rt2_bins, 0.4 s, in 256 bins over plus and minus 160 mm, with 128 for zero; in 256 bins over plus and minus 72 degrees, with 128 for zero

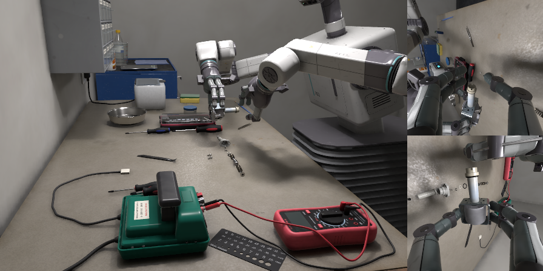R 601 129 122, 0 76 -65, 0 65 76, 44, tips 0 -31 145, 12 31 146, -12 30 147. L 504 140 122, 6 -76 -65, -8 64 -76, 31, tips 0 24 145, 12 -23 147, -12 -24 146. Camera 815 1089 381, -17 -93 -33, -98 17 2

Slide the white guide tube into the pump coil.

0 128 128 128 128 128 128 195 128 128 128 128 128 128 128 128 128 138 134 119 128 128 128 193 128 128 128 128 128 128 128 128 128
